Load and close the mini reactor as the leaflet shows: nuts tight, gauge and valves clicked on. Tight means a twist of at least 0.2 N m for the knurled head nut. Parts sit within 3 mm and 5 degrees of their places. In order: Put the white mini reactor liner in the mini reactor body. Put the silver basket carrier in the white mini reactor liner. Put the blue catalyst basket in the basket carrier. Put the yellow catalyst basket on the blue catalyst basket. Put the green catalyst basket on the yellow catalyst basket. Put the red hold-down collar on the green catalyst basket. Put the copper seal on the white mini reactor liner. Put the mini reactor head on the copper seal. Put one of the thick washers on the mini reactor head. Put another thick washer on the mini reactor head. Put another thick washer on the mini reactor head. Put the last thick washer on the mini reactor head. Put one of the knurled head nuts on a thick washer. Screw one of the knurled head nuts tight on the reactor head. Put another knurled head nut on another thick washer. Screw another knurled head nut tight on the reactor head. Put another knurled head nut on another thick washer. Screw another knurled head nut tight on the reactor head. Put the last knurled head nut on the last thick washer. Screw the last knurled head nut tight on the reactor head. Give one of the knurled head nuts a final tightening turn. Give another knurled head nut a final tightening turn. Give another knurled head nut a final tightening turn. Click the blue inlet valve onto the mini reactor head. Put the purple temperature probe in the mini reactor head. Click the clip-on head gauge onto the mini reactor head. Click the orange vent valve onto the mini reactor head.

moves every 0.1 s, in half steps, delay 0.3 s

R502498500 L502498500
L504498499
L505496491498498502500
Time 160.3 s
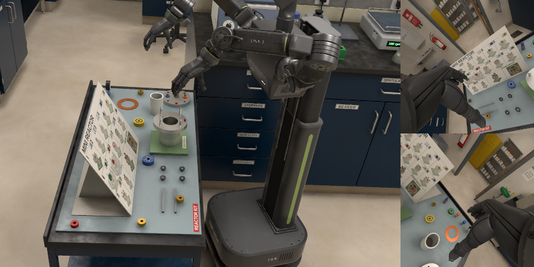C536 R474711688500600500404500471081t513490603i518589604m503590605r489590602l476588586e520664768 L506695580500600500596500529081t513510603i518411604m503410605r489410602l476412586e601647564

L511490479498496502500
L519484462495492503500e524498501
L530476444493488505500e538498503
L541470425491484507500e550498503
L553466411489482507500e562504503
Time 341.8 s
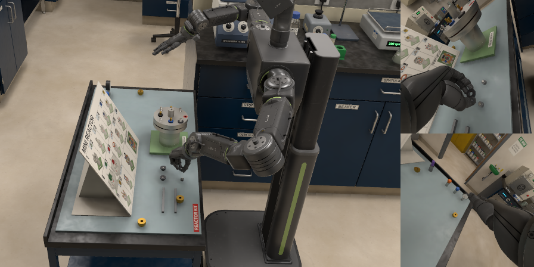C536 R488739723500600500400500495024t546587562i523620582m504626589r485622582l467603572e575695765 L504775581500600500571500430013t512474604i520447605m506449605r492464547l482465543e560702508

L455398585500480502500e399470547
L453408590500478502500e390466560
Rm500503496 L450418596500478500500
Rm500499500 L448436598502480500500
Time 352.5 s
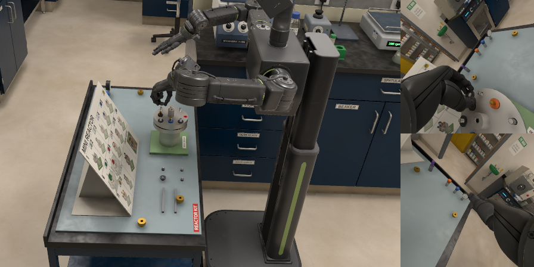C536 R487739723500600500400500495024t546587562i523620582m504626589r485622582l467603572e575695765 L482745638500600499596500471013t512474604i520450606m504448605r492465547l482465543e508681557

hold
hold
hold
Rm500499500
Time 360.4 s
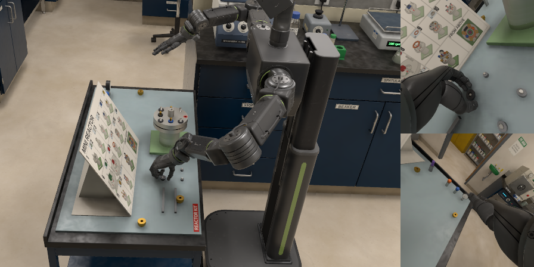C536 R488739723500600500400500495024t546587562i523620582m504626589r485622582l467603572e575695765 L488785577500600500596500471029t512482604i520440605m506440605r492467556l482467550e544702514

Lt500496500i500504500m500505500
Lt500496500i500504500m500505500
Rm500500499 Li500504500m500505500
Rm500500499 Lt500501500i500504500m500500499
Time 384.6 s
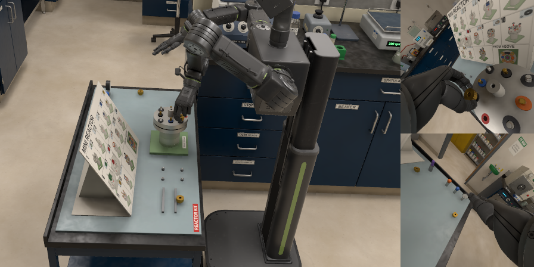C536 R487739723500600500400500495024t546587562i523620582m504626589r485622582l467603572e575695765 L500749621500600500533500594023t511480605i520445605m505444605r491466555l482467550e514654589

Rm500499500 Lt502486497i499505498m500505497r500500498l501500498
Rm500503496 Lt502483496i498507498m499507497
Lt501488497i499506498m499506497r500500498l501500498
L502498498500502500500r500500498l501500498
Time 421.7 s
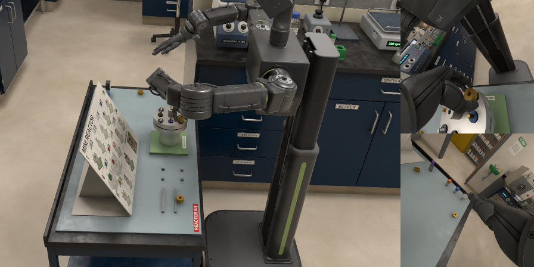C536 R487739723500600500400500495024t546587562i523620582m504626589r485622582l467603572e575695765 L501750622500600500421500439030t513483605i520441606m504441605r491464548l482465544e512686546

L502484496r500500502l501501503
L503464492500498500500
Rm500500499 L503456474500492500500r500500502
Rm500500499 L507462449500486500500m500499500r500500502l500500501e535478450
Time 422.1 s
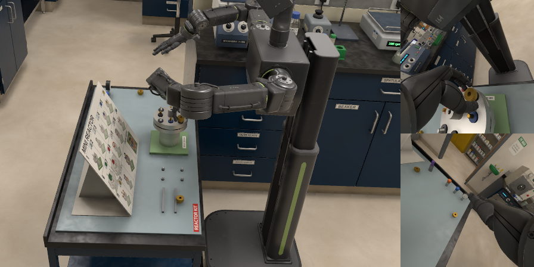C536 R488739723500600500400500495024t546587562i523620582m504626589r485622582l467603572e575695765 L501750622500600500421500439033t513483605i520438606m505439606r491466552l482467548e512686546

Rm500500499 L507480417502478500500t500501500i500499500m500498500e554488424
Rm500503496 L510500390502470500500e572500406
Rm500503496 L510522374500464500500e585514398
L512540368500462500500t500501500e594522401
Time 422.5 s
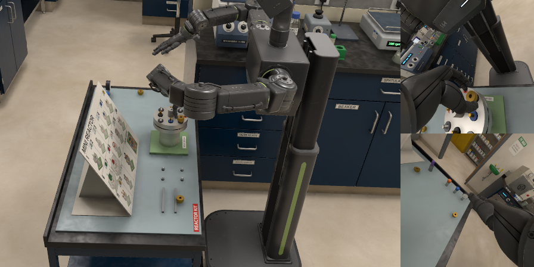C536 R487740723500600500400500495023t546587562i523620582m504626589r485622582l467603572e575695765 L501744617500600500424500435033t512483605i520438606m505438606r492467555l482467550e514683543

L512554370500460500500e595532413
L512564372500460498500e596534423
L512572374498460498500
L511574376498460500500
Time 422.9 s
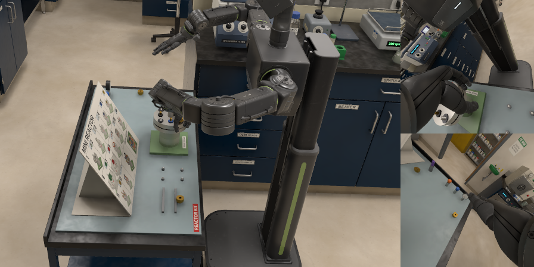C536 R488739723500600500400500495024t546587562i523620582m504626589r485622582l467603572e575695765 L502747598500600501438500422035t512484605i520437606m505437606r492466555l482467550e527684527

L511578378498460500500
L511578378498460500500
L511576380498462500500
L511572380498462500500
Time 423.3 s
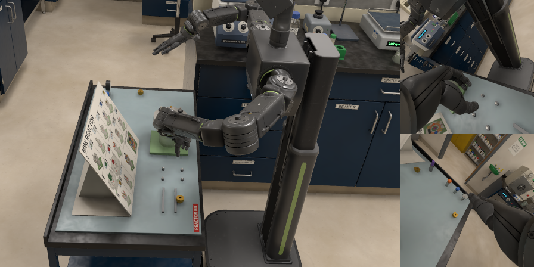C536 R488739723500600500400500495024t546587562i523620582m504626589r485622582l467603572e575695765 L504759578500600501457501410035t512484605i520437606m505437606r492466555l482467550e543690515

Rm500499500 L511562394498466500500
Rm500503496 L509546413498472500500
L508528441498482500500
L504514467
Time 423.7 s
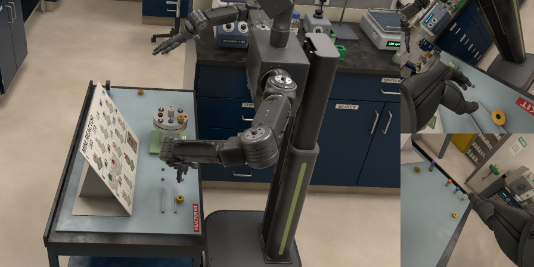C536 R488739723500600500400500495024t546587562i523620582m504626589r485622582l467603572e575695765 L505771559500600501477501403035t512484605i520437606m505437606r492466555l482467550e556696509

Rm500503496
Rm500499500
Rm500502497
Rm500503496
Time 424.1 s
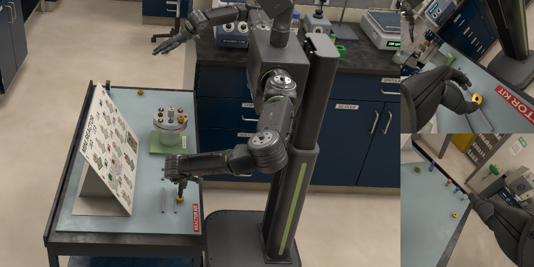C536 R488739723500600500400500495024t546587562i523620582m504626589r485622582l467603572e575695765 L506776549500600500487500401035t512484605i520437606m505437606r492466555l482467550e562697508

hold
hold
Rm500503496 L500498502
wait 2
L502500502
hold
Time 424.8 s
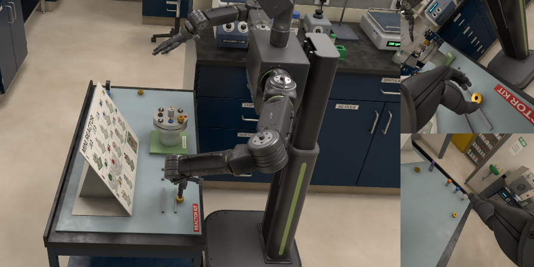C536 R488739723500600500400500495023t546587562i523620582m504626589r485622582l467603572e575695765 L506776549500600500488500401035t512484605i520437606m505437606r492466555l482467550e562697508

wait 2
L500510498e492496501
L498522498e484498504
L498532498e477504507
L500536498e479508506
L500534500e481510506
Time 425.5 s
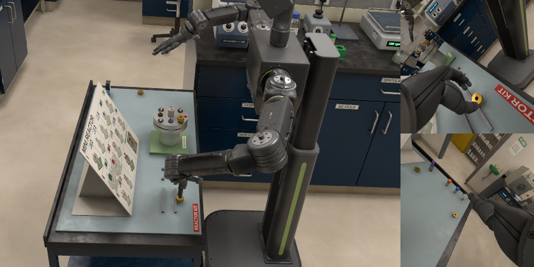C536 R488739723500600500400500495024t546587562i523620582m504626589r485622582l467603572e575695765 L506776549500600500488500401035t512484605i520437606m505437606r492466555l482467550e562697508

Rm500499500 L502528500e488504503
Rm500503496 L502518500500500502500
hold
hold
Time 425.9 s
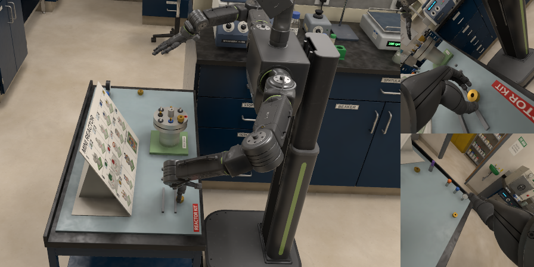C536 R487739723500600500400500495024t546587562i523620582m504626589r485622582l467603572e575695765 L505782549501600500488500401035t512484605i520437606m505437606r492466555l482467550e558698509

Rm500503496 Lt500497500i500505500m500503500
Lt500494500i500507500m500506500
Rm500499500 Li500507500
Rm500503497 Lt500495500i500507500m500506500
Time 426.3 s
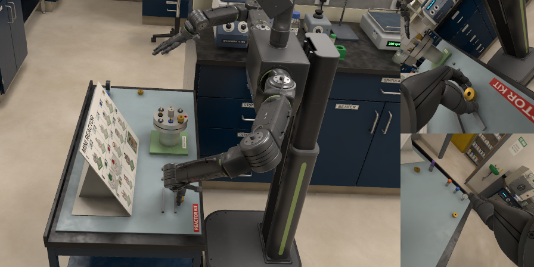C536 R488739723500600500400500495024t546587562i523620582m504626589r485622582l467603572e575695765 L505784549500600500488500401035t512484605i520437606m505437606r492466555l482467550e557698509

Lt500495500i500507500m500506500
Lt500500499i500503499m500506500
Rm500500499 Lt501495499i500504499m500502499
Rm500500499 Lt501487497i499506498m500504498r500499499l500500498
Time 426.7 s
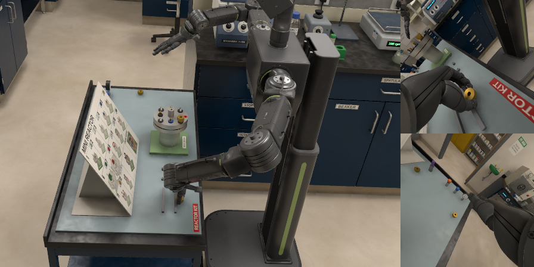C536 R488739723500600500400500495023t546587562i523620582m504625590r485622582l467603572e575695765 L505784549500600500488500401023t512479605i520444606m505443606r492466555l482467550e558698509

Rm500500499 Lt502480494i499509497m500506496r500500497l501500498
Rm500499500 Lt502480494m500508496
Rm500503496 Li498510497m499509496r500500498l501500498
Lr500500498
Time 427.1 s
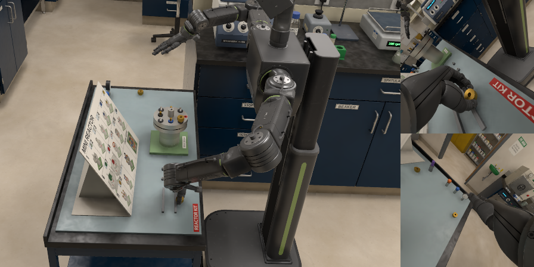C536 R488739723500600500400500495024t546587562i523620582m504626589r485622582l467603572e575695765 L505784549500600500488500401020t513479605i520447606m505446606r492466555l482467550e558698509

Lr500500498l500500498
Lr500500498l500500498
hold
Lt501481494r500500498l500499498
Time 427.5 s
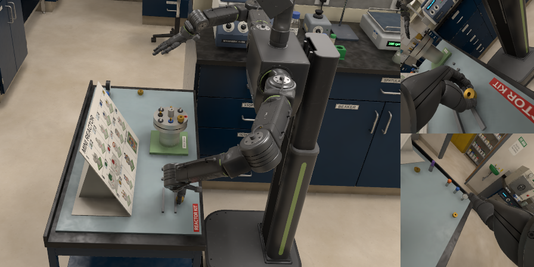C536 R488739723500600500400500495023t546587562i523620582m504625590r485622582l467603572e575695765 L505784549500600500488500401018t513477604i520448606m505446605r492466552l483467547e558699509

hold
hold
L499480508500494500500r500499499l500499499
Rm500499500 L494460521500488500500
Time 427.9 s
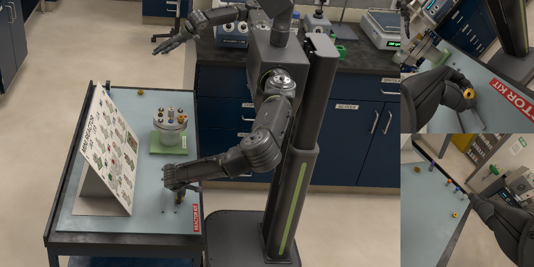C536 R488739723500600500400500495024t546587562i523620582m504626589r485622582l467603572e575695765 L505784549500600500488500401018t513477604i520448606m504446605r492466549l482467544e558698509

Rm500503496 L487442544500476500500
L481436566500464500500
L475436583500456500500r500499499
Rm500503496 L472436594502452500500
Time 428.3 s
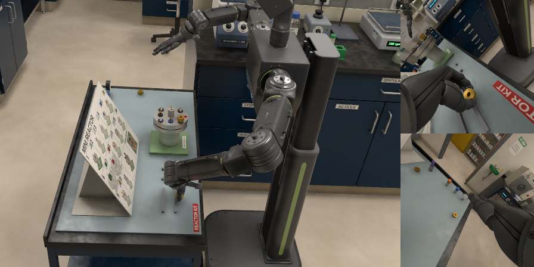C536 R487739723500600500400500495023t546587562i523620582m504625591r485622582l467603572e575695765 L504781550500600500491500400018t512477604i520448606m504446605r492466548l482465543e559698509

L470438598502452500500
Rm500499500 L471438600502450502500
Rm500503497 L471440602502450502500
L471442602502450502500
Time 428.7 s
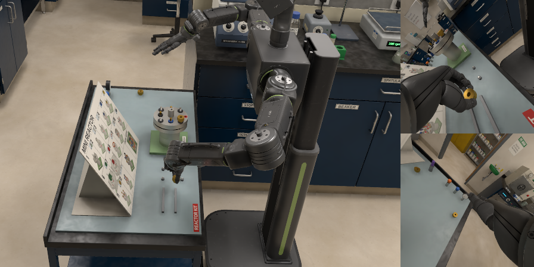C536 R488739723500600500400500495024t546587562i523620582m504626589r485622582l467603572e575695765 L500771563500600499515499401018t512477604i520448606m504446605r492465547l482465543e560696508

L471442602502450500500
Rm500500499 L471444604502450500500
Rm500500499 L469444604502450500500
Rm500500499 L469446604502450502500
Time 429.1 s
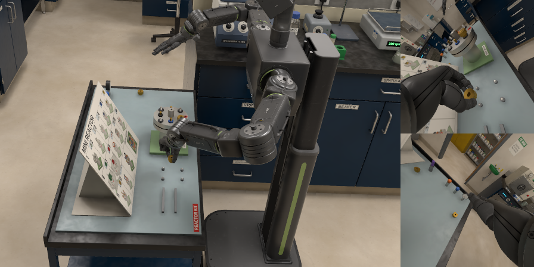C536 R488739723500600500400500495024t546587562i523620582m504628587r485622582l467603572e575695765 L495762579500600499541499409018t512477604i520448606m504446605r492465547l482465543e555693510

Rm500503496 L469448604502450502500
Rm500503496 L469450604502448502500
L469452604502448502500
L469456602502450502500e405478587
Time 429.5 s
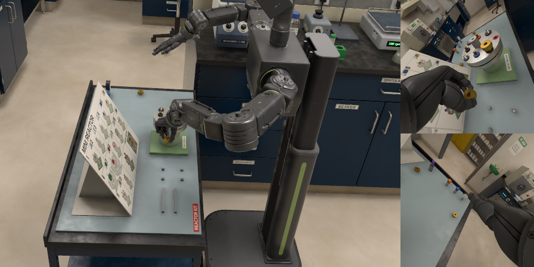C536 R487739723500600500400500495023t546587562i523620582m504626590r485622582l467603572e575695765 L490753596501600499564499423018t512477604i520448606m504446605r492465547l482465543e542688515

L472466592502456502500e417482584
L478480577502464502500e432488576
L487490550502476502500e457492551
hold
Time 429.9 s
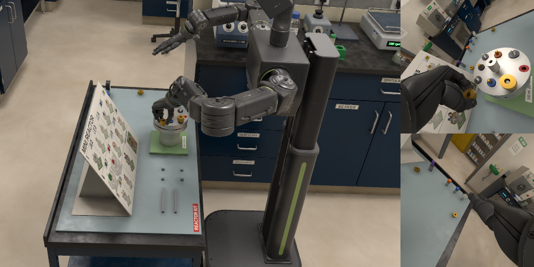C536 R487739723500600500400500495024t546587562i523620582m504626589r485622582l467603572e575695765 L485746612501600499582499443018t512477604i520448606m504446605r492465547l482465543e527685527

hold
hold
Rm500499500
Rm500503496
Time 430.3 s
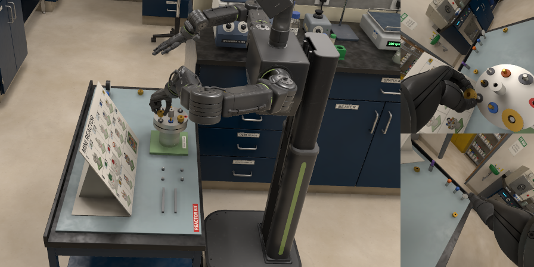C536 R487740723500600500400500495024t546587562i523620582m504626589r485622582l467603572e575695765 L482744621500600500589500454018t512477604i520448606m504446605r492465547l482465543e518683537

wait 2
Rm500503496 L504500496
hold
Rm500499500
Rm500503497
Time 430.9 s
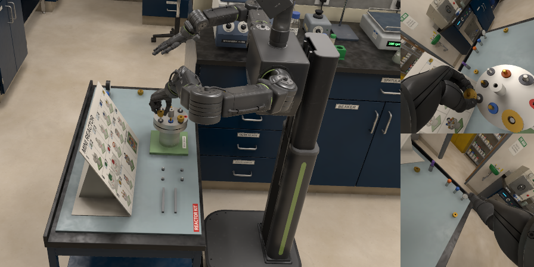C536 R487739723500600500400500495024t546587562i523620582m504626589r485622582l467603572e575695765 L482744621500600500589500454018t512477604i520448606m504446605r492465547l482465543e518683537

hold
Lt500481494i499511496m501508497r499499500
Rm500500499
Rm500500499 L502500500
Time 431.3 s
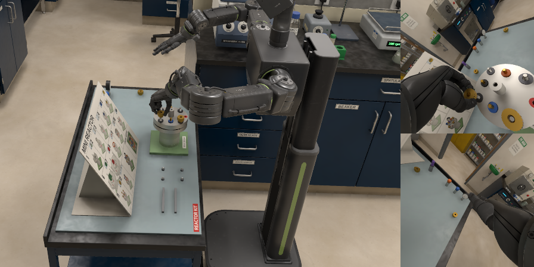C536 R488739723500600500400500495023t546587562i523620582m504625590r485622582l467603572e575695765 L482744620500600500589500454018t512477604i520448606m504446605r492465547l482465543e518683537

Rm500500499 L502502504
Rm500503496
Rm500503496 L502500504t504481495m499510497
hold
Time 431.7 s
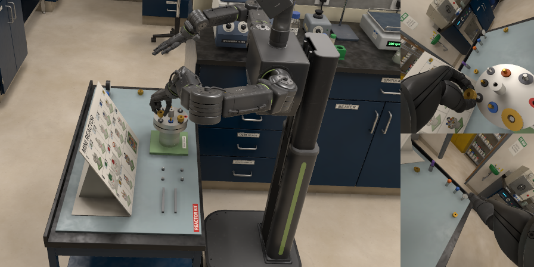C536 R487739723500600500400500495024t546587562i523620582m504626589r485622582l467603572e575695765 L482744620500600500589500454018t510477604i521449605m506445605r491464547l482465543e518683537

hold
hold
hold
L502500498t504481494m499509496
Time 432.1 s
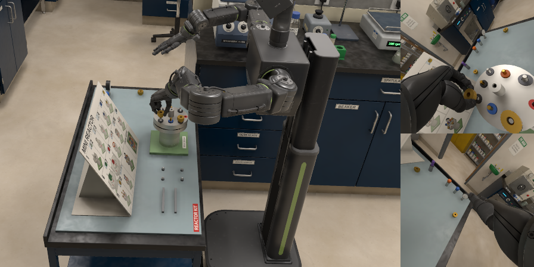C536 R487739723500600500400500495024t546587562i523620582m504626589r485622582l467603572e575695765 L482745621500600500589500455018t511477605i521449605m506445606r491464547l482465543e518683537

L502506498
L502514498
L502520498
L502522500
